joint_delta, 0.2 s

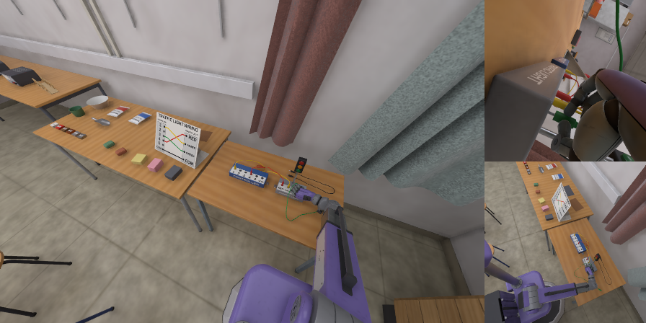R joints 9 59 119 86 -74 163, 660 109 70, 82 49 -29, -50 87 5, 0, tips 17 36 104, 19 58 104, 7 33 78, -8 30 70, -17 31 62. Torso joints 709. Base. Head 23 49. Camera 28 201 927, 61 26 -75, 39 -92 0

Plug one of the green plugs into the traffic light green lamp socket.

R500500500500501500500t500501499i500498498m500500499r500500499l500500500 E500500
